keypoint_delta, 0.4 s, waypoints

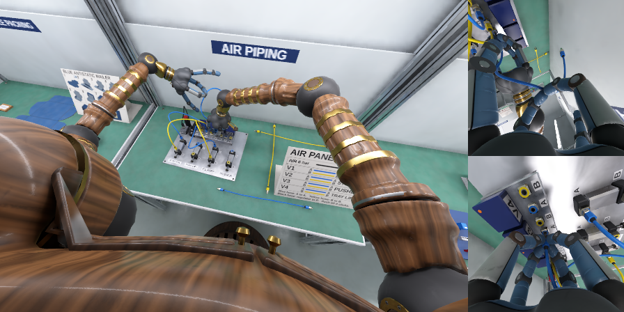R -111 778 634, -26 96 11, -96 -24 -18, 8, tips 0 -15 178, 15 0 179, 1 13 178, -14 -1 178. L -145 565 715, 80 60 8, -22 16 96, 0, tips 0 8 163, 115 1 177, -1 -9 164, -116 0 177. Base. Camera 871, 0 86 50, 100 0 0

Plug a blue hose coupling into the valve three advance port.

R500509500492499497507503500t500519488i470500479m499470479r528501481 L500500500500500500500500500t500482484i500500500m501527474r500500500 B500500500
